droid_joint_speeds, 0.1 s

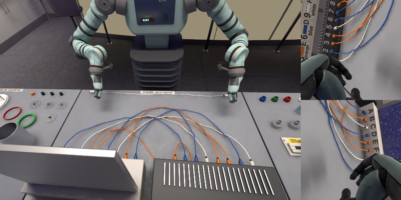R joints 4 51 -25 133 42 -95 45, 366 -292 89, 12 -42 -90, 92 39 -6, 11, tips 14 23 91, 15 56 91, 6 37 62. L joints -8 47 -2 127 49 -83 19, 370 383 89, 11 41 -91, -92 39 6, 11, tips 14 -23 90, 15 -56 91, 5 -37 63. Torso joints 355. Base. Camera 857 60 634, -65 -10 -75, -8 99 -6

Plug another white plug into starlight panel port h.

[-0.67, 0.12, 0.20, 0.12, -0.53, 0.29, 0.30, 0.86, 0.000, 0.000, 0.000, 0.000, 0.000, 0.000, 0.000, 0.000, 0.000, -0.46, -0.31, 0.04, 0.21, -0.63, 0.05, 0.35, 0.87, 0.000, 0.000, 0.000, 0.000, 0.000, 0.000, 0.000, 0.000, 0.000, 0.000, 0.000, 0.000, 0.00]
